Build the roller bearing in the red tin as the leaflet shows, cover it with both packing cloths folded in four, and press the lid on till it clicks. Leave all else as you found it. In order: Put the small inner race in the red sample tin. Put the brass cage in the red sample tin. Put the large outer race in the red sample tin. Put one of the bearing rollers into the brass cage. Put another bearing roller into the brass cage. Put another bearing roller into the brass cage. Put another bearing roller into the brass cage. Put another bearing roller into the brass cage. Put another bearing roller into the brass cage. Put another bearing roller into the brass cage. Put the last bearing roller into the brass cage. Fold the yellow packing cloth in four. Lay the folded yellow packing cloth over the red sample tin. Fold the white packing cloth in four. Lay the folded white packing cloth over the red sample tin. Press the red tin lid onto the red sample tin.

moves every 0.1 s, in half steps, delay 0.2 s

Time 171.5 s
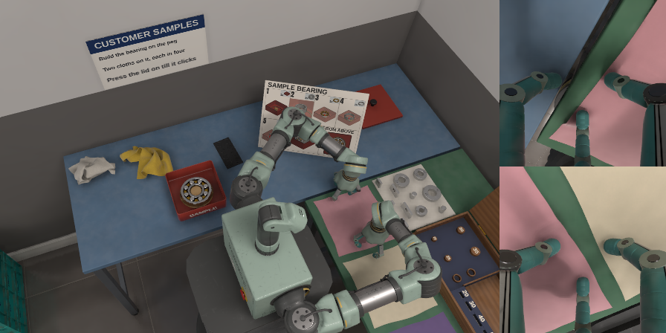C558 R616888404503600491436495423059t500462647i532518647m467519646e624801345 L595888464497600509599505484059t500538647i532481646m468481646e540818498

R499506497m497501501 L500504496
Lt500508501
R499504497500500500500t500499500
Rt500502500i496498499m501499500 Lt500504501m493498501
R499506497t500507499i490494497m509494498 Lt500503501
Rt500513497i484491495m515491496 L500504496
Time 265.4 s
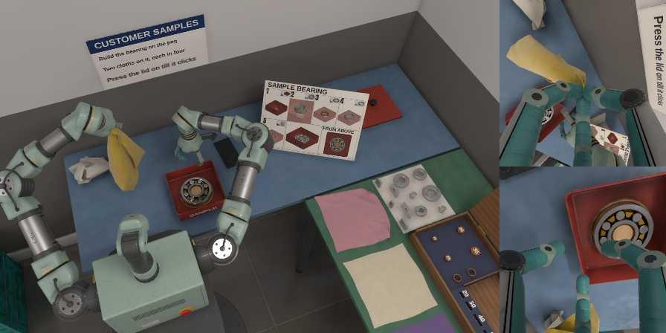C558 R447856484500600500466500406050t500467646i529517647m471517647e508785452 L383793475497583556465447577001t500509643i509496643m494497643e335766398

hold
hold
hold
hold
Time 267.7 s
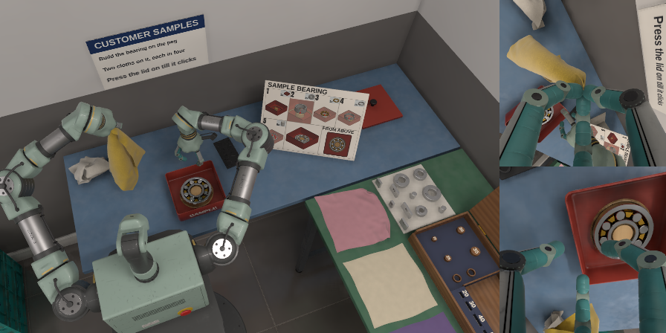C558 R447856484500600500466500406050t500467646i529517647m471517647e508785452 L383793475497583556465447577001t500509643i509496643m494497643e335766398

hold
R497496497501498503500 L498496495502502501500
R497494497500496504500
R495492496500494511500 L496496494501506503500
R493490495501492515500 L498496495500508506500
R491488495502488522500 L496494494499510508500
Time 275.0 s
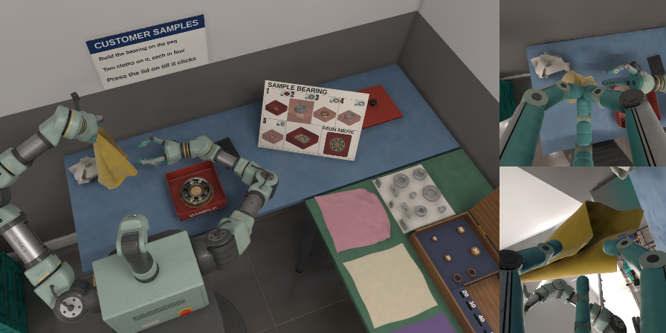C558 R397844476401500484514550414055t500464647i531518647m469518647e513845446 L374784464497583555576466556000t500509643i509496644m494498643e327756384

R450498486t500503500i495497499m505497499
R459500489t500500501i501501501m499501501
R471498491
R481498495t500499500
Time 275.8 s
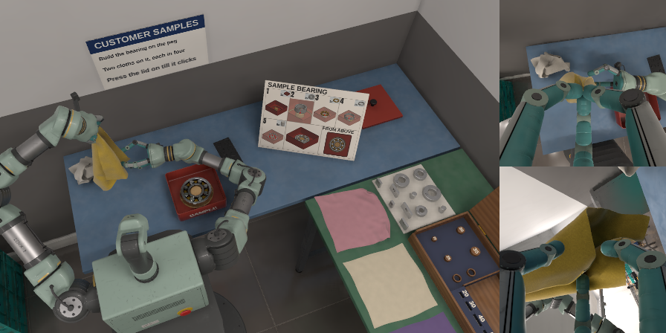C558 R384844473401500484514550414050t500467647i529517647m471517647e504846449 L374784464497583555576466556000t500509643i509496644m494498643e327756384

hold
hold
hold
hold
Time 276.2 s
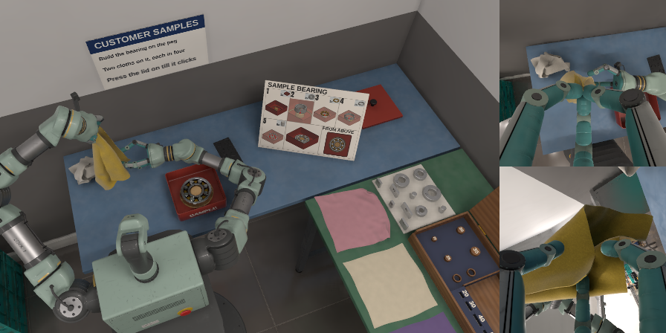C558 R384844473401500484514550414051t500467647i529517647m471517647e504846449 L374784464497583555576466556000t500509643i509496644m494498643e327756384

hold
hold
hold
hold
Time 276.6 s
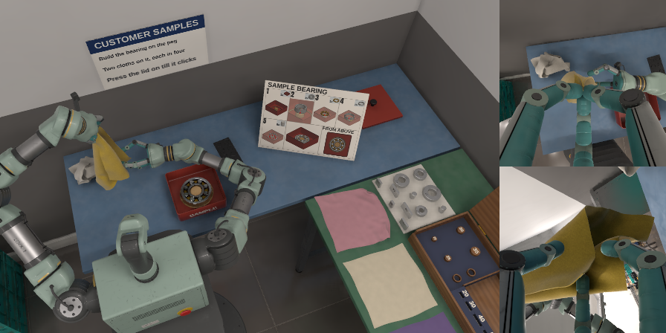C558 R384844473401500484514550414051t500467647i529517647m471517647e504846449 L374784464497583555576466556000t500509643i509496644m494498643e327756384

hold
hold
hold
hold
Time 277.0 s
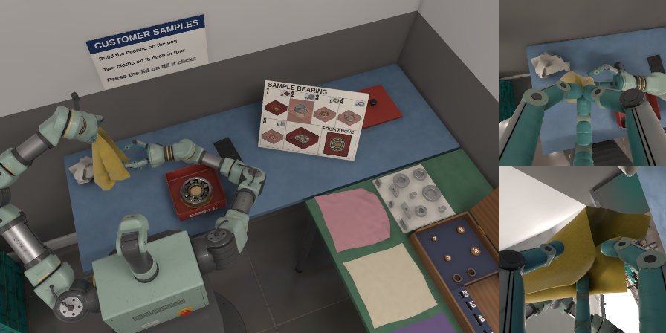C558 R384844473401500484514550414051t500467647i529517647m471517647e504846449 L374784464497583555576466556000t500509643i509496644m494498643e327756384

hold
hold
hold
hold
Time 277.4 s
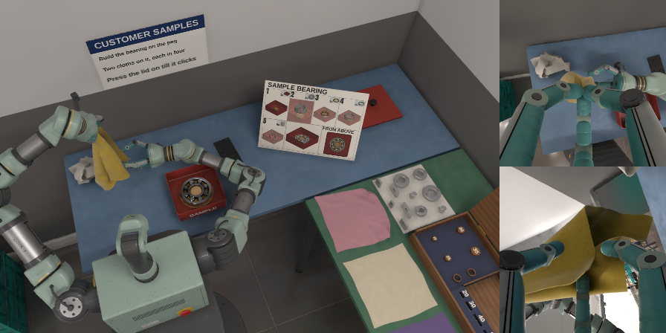C558 R384844473401500484514550414051t500467647i529517647m471517647e504846449 L374784464497583555576466556000t500509643i509496644m494498643e327756384

hold
Rt500504500i496498500m504497500
Rt500505500i496497500
Rt500502500i499499500m501499500
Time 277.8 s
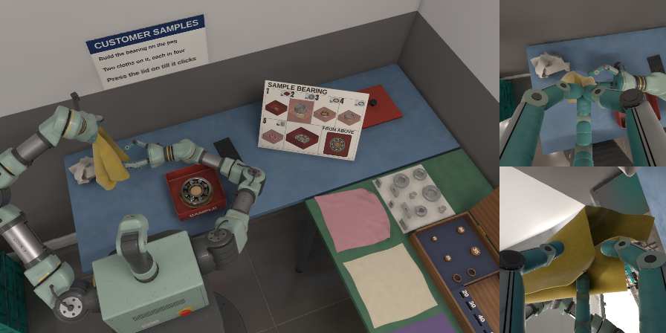C558 R384844473401500484514550414050t500467647i529517647m471517647e504846449 L374784464497583555576466556000t500509643i509496644m494498643e327756384

Rt500505498i492495497m508496497
Rt500503500i496498500m504498500
Rt500504500i496498500m504498500
Ri498499501m502499501
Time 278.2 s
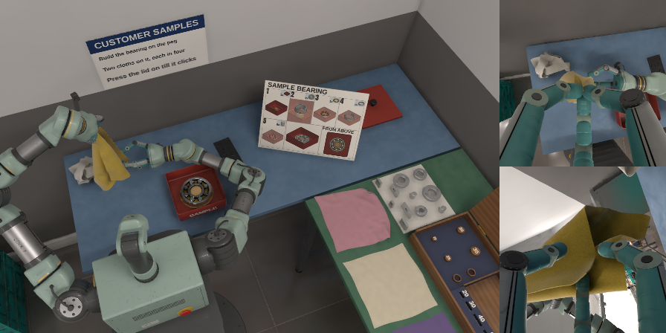C558 R384844473401500484514550414041t500471646i525514646m475514646e504846449 L374784464497583555576466556000t500509643i509496644m494498643e327756384

Rt500501500i499499500m501499500
Rt500507498i490494496m510494496
Rt500502500i499500500m501500500
Rt500504499i494497498m506497498
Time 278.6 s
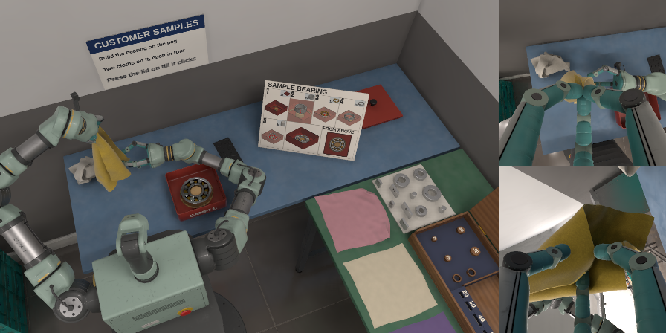C558 R384844473401500484514550414032t500475646i521512646m479512646e504846449 L374784464497583555576466556000t500509643i509496644m494498643e327756384

Rt500498501i504502502m496502502
Rt500501501i499499501m501499501
Rt500502502
Rt500503501
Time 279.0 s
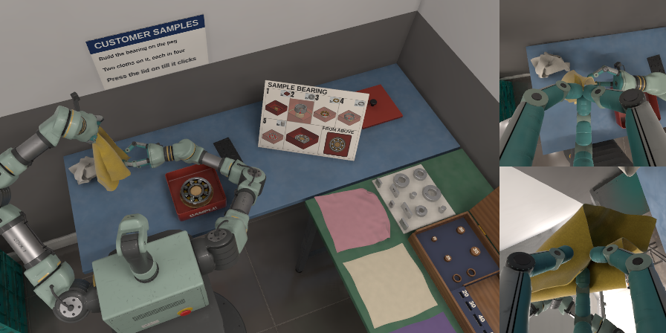C558 R384844473401500484514550414024t500478646i517510645m483510645e504846449 L374784464497583555576466556000t500509643i509496644m494498643e327756384

Rt500502499i497499499m503499499
Rt500507497i490495496m509495496
Rt500505500i497498501m503498501
Rt500503501i499499502
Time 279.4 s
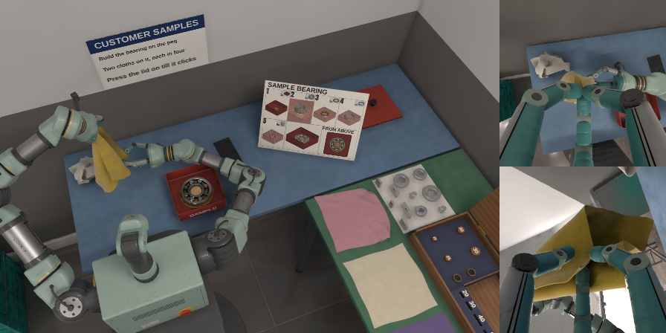C558 R384844473401500484514550414019t500481646i515509646m485509646e504846449 L374784464497583555576466556000t500509643i509496644m494498643e327756384

Rt500502501i501500502m499500502
Rt500506497i492496496m507496496
Rt500501500i499500500m501500500
Rt500503498i494497497m506497497
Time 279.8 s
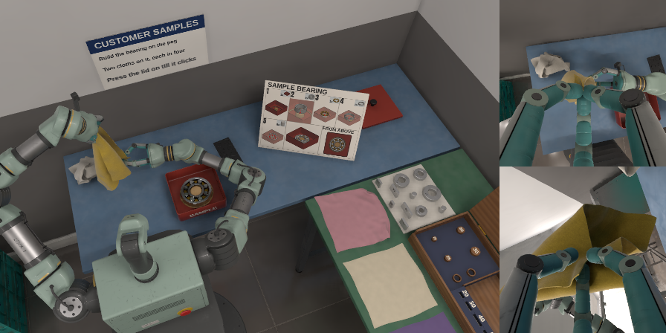C558 R384844473401500484514550414011t500486646i512507647m488507647e504846449 L374784464497583555576466556000t500509643i509496644m494498643e327756384

Rt500500502i501500502m499500502
Rt500502501i498499501m502499501
hold
Rt500504500i496498500m503498500
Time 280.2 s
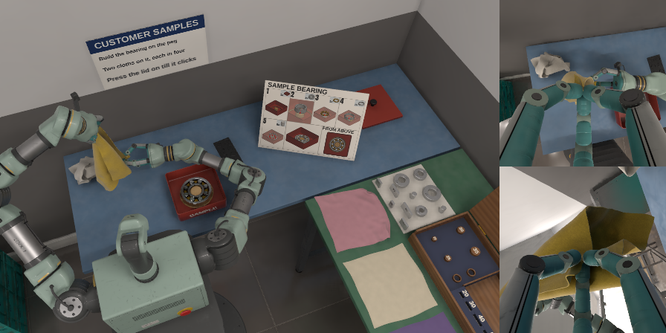C558 R384844473401500484514550414004t500489646i508505646m491505646e504846449 L374784464497583555576466556000t500509643i509496644m494498643e327756384

Rt500504500i496498500m504498500
Rt500505500i495497500m505497500
Rt500506499i494497499m506497499
Rt500507499i493496499m503499499
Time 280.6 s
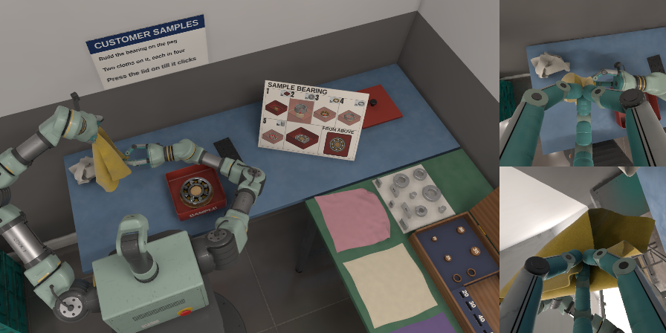C558 R384844473401500484514550414002t500491647i507504647m492505647e504846449 L374784464497583555576466556000t500509643i509496644m494498643e327756384

Rt500505498i494497497m506496497
Rt500513493i483491489m517489489
Rt500521487i474485479m528483480
Rt500525484i469482474m532481474
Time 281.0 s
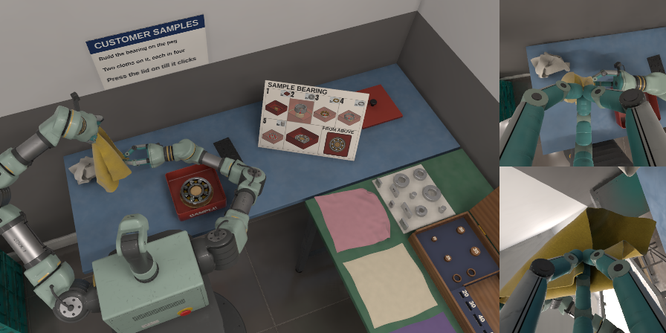C558 R384844473401500484514550414000t500492648i506503649m492505649e504846449 L374784464497583555576466556000t500509643i509496644m494498643e327756384

hold
Ri472485476
hold
hold
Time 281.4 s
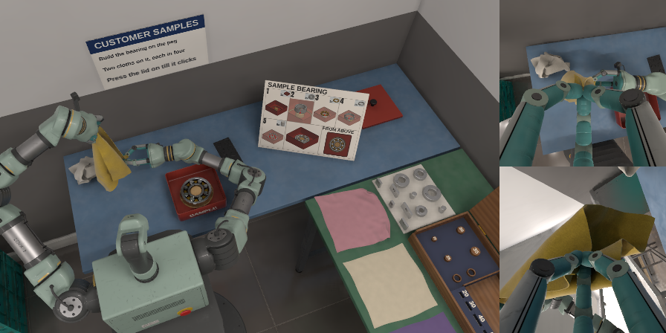C558 R384844473401500484514550414000t500494648i503501647m495505648e504846449 L374784464497583555576466556000t500509643i509496644m494498643e327756384

Rm528482476
hold
hold
hold
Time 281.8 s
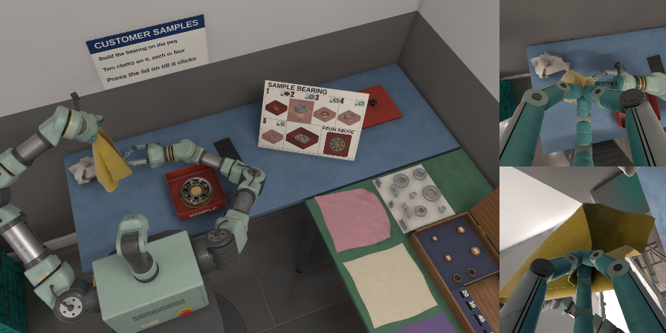C558 R384844473401500484514550414000t500494648i504502648m495505648e504846449 L374784464497583555576466556000t500509643i509496644m494498643e327756384

hold
hold
hold
hold
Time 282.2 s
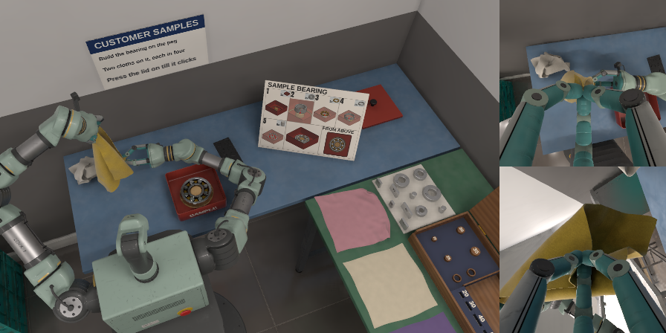C558 R384844473401500484514550414000t500494648i504502648m495505648e504846449 L374784464497583555576466556000t500509643i509496644m494498643e327756384

hold
hold
hold
hold
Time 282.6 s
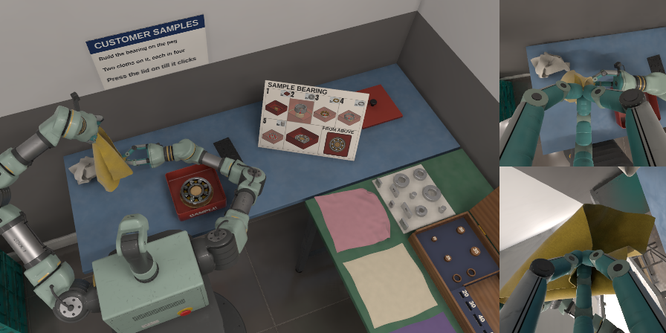C558 R384844473401500484514550414000t500494648i504502648m495505648e504846449 L374784464497583555576466556000t500509643i509496644m494498643e327756384

hold
R503494497501500496500 L498496495
R508492496503500492500 L495496492499500502500
R510488495504500489500 L492496488497500501500
R513488494505500487500 L490496486497502501500
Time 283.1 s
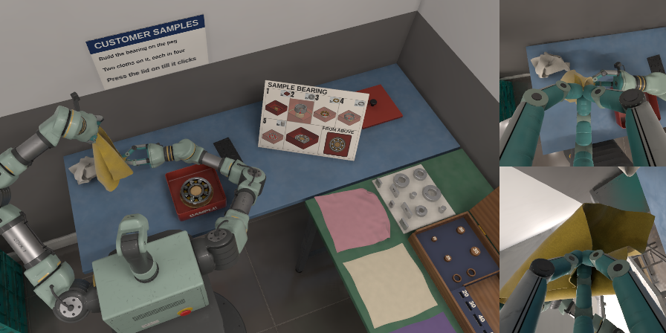C558 R384844473401501484514550414000t500494648i504502648m495505648e505845449 L374784464497583555576466556000t500509643i509496644m494498643e327756384

R515484493507500486500 L490498486497502501500
R518482492507500486500 L488498485497502501500
R518480492508500484500 L489498483495502502500
R520480492507500481500 L487498482
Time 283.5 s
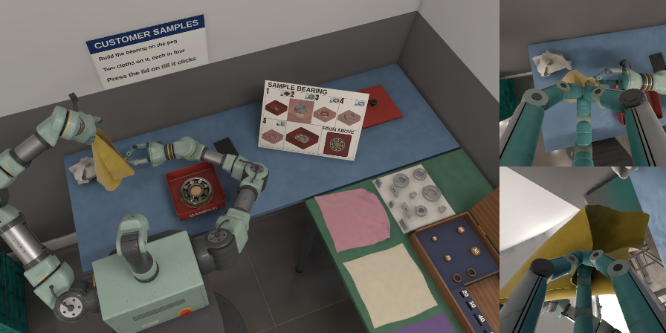C558 R386843473402508484517551416000t500494648i504502648m495505648e507840451 L372784462497584554576467556000t500509643i509496644m494498643e326756383

R520478492508502477500 L485498482495502502500
R520476492508502477500 L484500481495502502500
R519472490509500476500 L484500479493502502500
R519472488509500476500 L483500477
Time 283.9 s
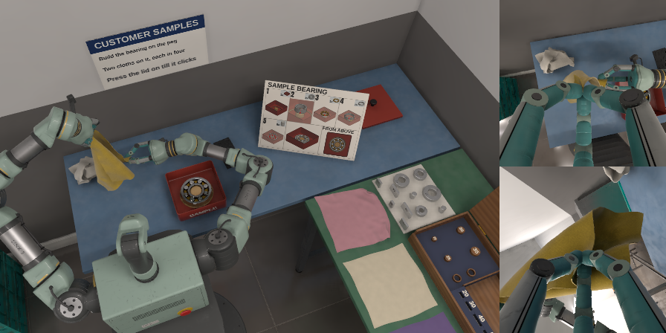C558 R389841472403518485522552418000t500494648i504502648m495505648e511830452 L370784460496585552577469556000t500509643i509496644m494498643e325755381

R521470489512500474500 L483500477493502502500
R521470489512500474500 L481500476
R519468488512500473500 L483502477493502502500
R520468486510500472500 L481502476493502502500
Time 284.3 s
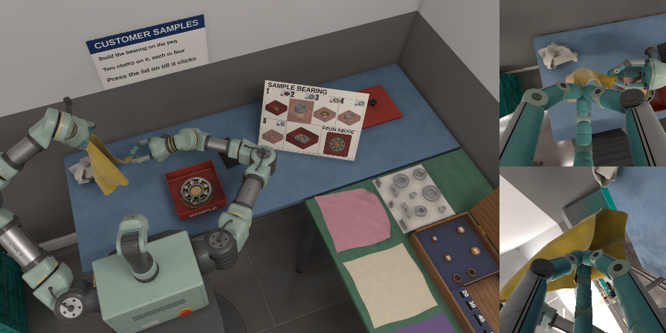C558 R393836471407534487530553421000t500494648i504502648m495505648e515813453 L367785456496587549578472556000t500508643i509496644m494498643e323755379

R518466485511502470500e495408496 L481504476492502504500
R519466484511502470500e492408493 L479504475492502504500
R515464482513502471500 L479506475492502504500
R515464482513500471500 L479508475493502502500
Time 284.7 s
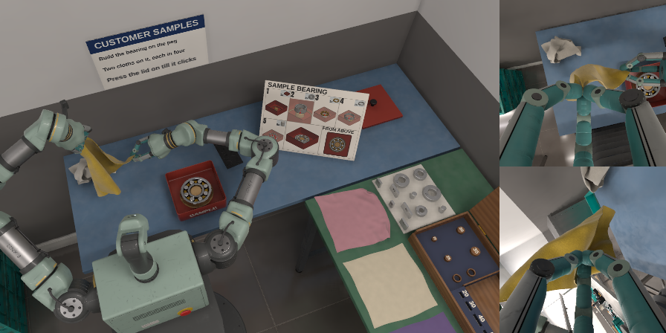C558 R397832469413549490538553424000t500494648i505502648m495505648e515798453 L364786452495589545579476556000t500508643i509496644m494498643e321755376

R513464481513500471500 L479510475493502502500
R513464483512500468500 L479510475493502502500
R511466483512502468500 L477512475493504502500
R511466481512502468500 L480512473492504504500
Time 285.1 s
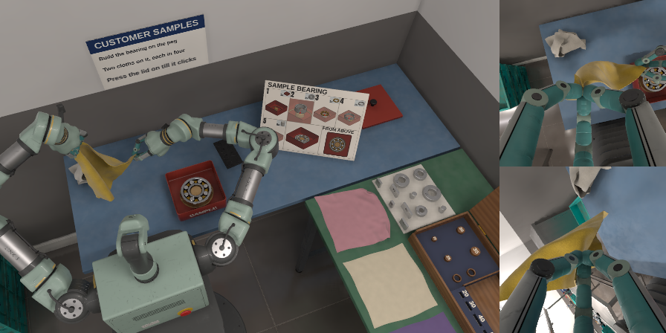C558 R400827467423563495547551428000t500494648i505502648m495505648e513784450 L361787449495591541580479556000t500508643i509496644m494498643e319755374

R510466480513502471500 L478514473492502504500
R508466477513500471500 L480516473492502504500
R506468479513500471500 L481516476493502502500
R504470478511500470500 L481518476493502502500
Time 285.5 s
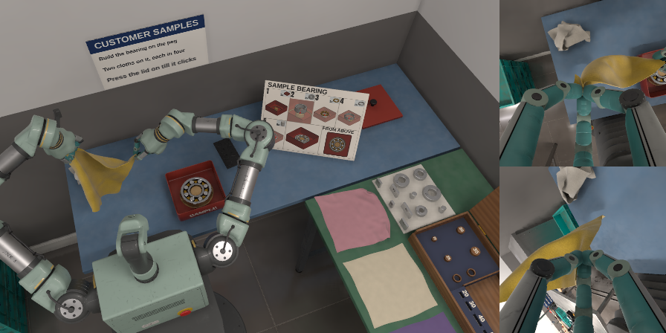C558 R402822464435576501555547431000t500494648i505502648m495505648e508772447 L357790444494593537581483555000t500508643i509496644m494498643e317756371

R502472477511502470500 L481520476493502502500
R502472477511502470500 L481522476493502502500
R502472477512502473500 L481522476493502502500
R500474477512500473500 L483522477495502502500
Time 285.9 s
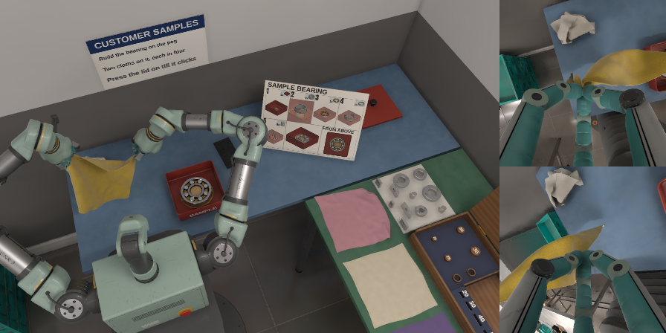C558 R403818461449586506562542434000t500494648i505502648m495505648e501762443 L354793441494594534582486555000t500508643i509496644m494498643e314758369

R498476478510500474500 L485522477494502504500
R498478478510500474500 L484522479494502504500
R497480480509502476500 L486522480493502502500
R497480480511502476500 L485522482493502502500
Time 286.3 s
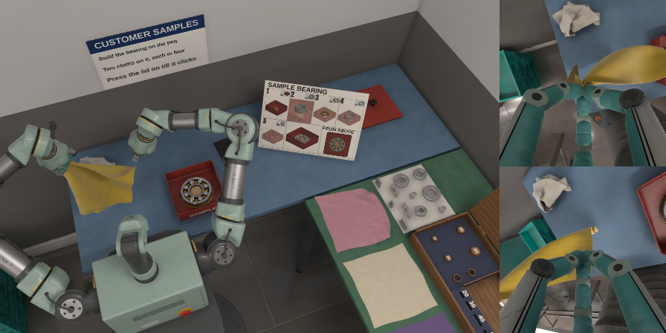C558 R403814458461591512567537436000t500494648i505502648m495503648e496755440 L351797437493595531583488555000t500508643i509496644m494498643e312759367

R494482481510502478500t500510495i490494493m511493493 L488522481t500488493
R494482481510500480500e449462470 L487520482495502502500
R494484481507500481500i489494492m512492492 L489520483
R495486483506500483500t500512493i486492490m514490490 L491520484495502502500
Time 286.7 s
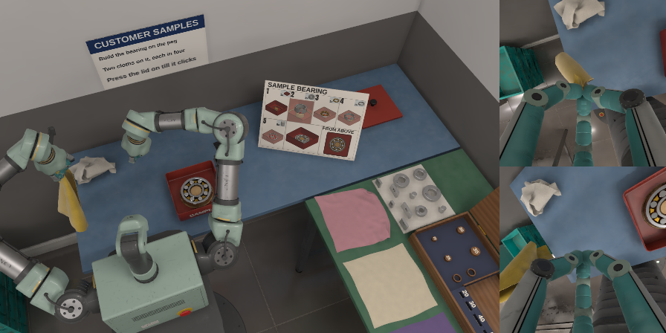C558 R403811455476595518572530437000t500493648i505503648m495504648e486746434 L348802434492596527584492554000t500508643i509496644m494498643e309762365

R495488483506500483500t500514493i484491490m516489489 L490520486
R495490485506500485500t500516491i481490487m518488486 L492518486496502500500
R494490487505500487500i481489487m519488486 L493514489497502501500
R496492488504502489500t500515492i482490488m517489488 L495510490497502501500
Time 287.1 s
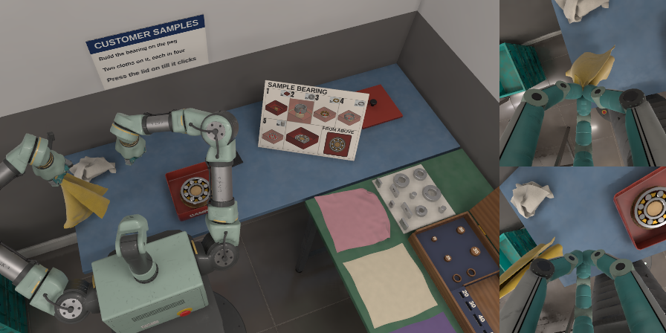C558 R402810453484596521574526438000t500494648i506503647m495504648e480742431 L346805432491596525584494553000t500508643i509496644m493498643e308763364

Rt500515491i482490487m518488487 L498506493
hold
Ri481490487
R503498499t500517490i479488485m521487484
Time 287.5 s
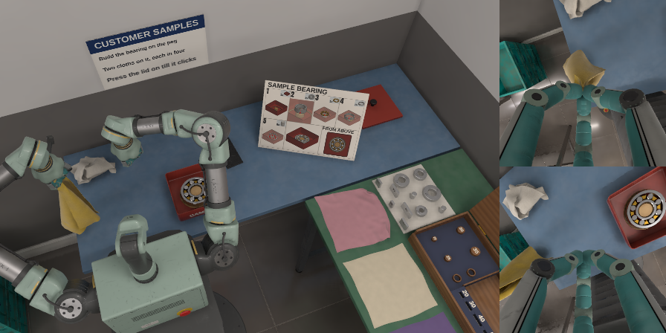C558 R401808451492597524576522438000t500494648i506503647m495504648e475740428 L345808430491597524585495553000t500508643i509496644m493498643e306764363

Rt500518489i478488484
Rm521486484
hold
Rm522486483
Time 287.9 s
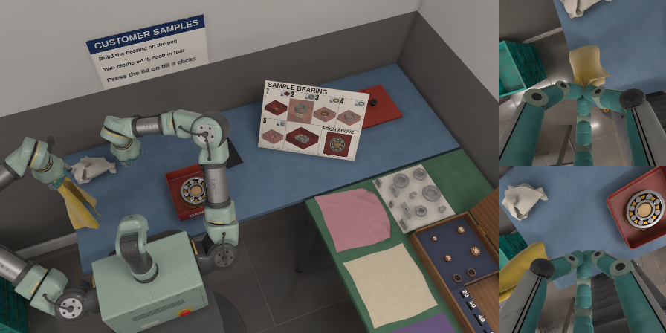C558 R401809451492597524576522438000t500494647i505503647m495504648e475740428 L345808430491597524585495553000t500508643i509496644m493498643e306764363

R505498498 L506496500
R507498498
hold
hold
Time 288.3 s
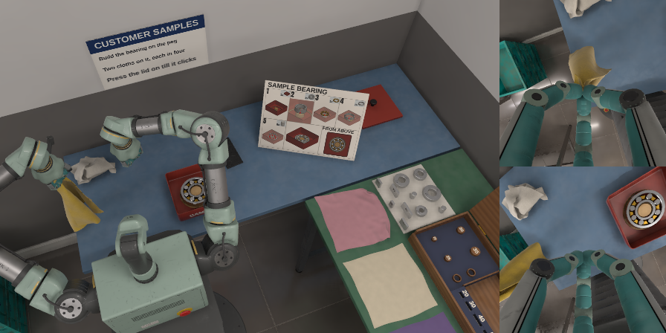C558 R401809451492597524576522438000t500494647i505503647m495504648e475740428 L345808430491597524585495553000t500508643i509496644m493498643e306764363

hold
hold
hold
hold
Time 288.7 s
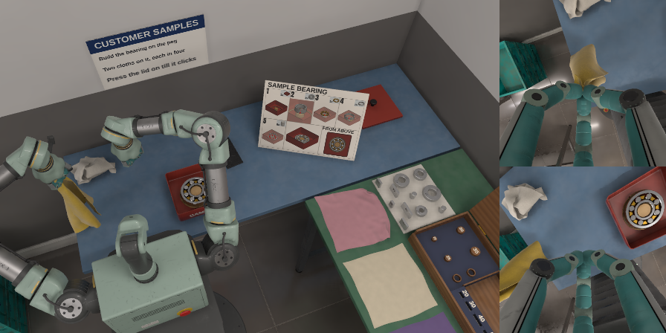C558 R401809451492597524576522438000t500494647i505503647m495504648e475740428 L345808431491597524585495553000t500508643i509496644m493498643e307764364

R503498499
hold
hold
hold
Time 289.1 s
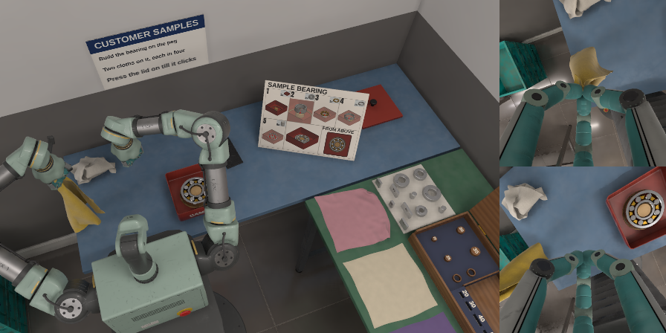C558 R401809451492597524576522438000t500494647i505503647m495504648e475740428 L345808431491597524585495553000t500508643i509496644m493498643e307764364

hold
hold
hold
hold
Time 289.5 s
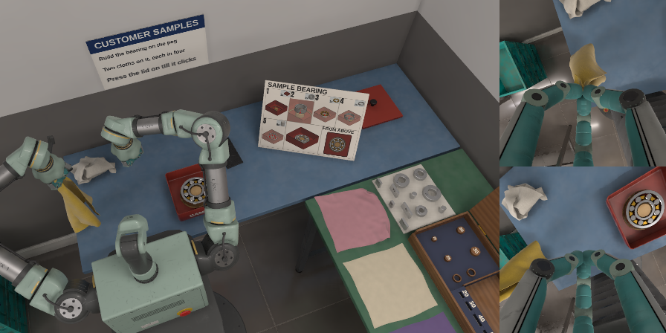C558 R401809451492597524576522438000t500494647i505503647m495504648e475740428 L345808431491597524585495553000t500508643i509496644m493498643e307764364

hold
hold
hold
hold
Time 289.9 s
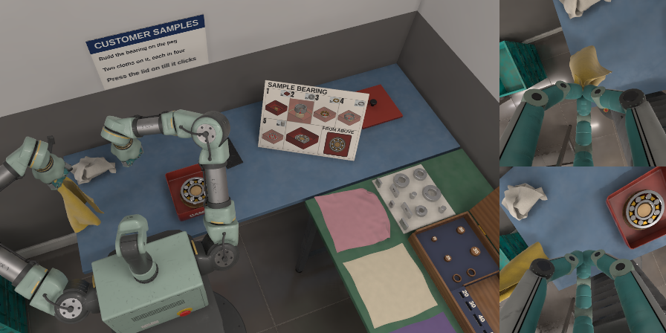C558 R401809451492597524576522438000t500494647i505503647m495504648e475740428 L345808431491597524585495553000t500508643i509496644m493498643e307764364

hold
hold
hold
hold
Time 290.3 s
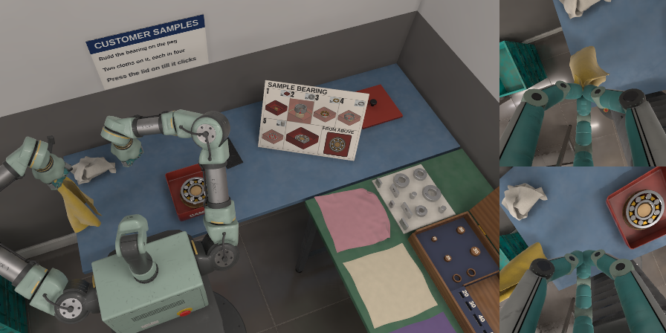C558 R401809451492597524576522438000t500494647i505503647m495504648e475740428 L345808431491597524585495553000t500508643i509496644m493498643e307764364

hold
hold
hold
hold
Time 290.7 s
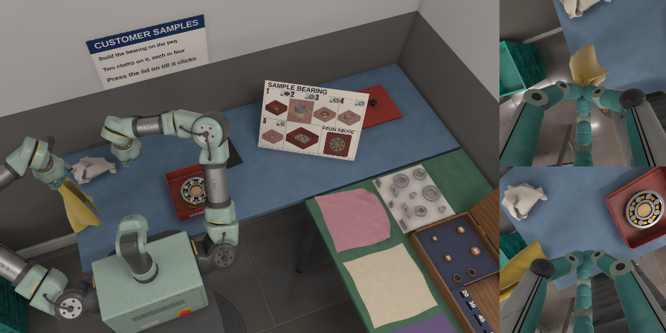C558 R401809451492597524576522438000t500494647i505503647m495504648e475740428 L345808431491597524585495553000t500508643i509496644m493498643e307764364

hold
hold
hold
hold
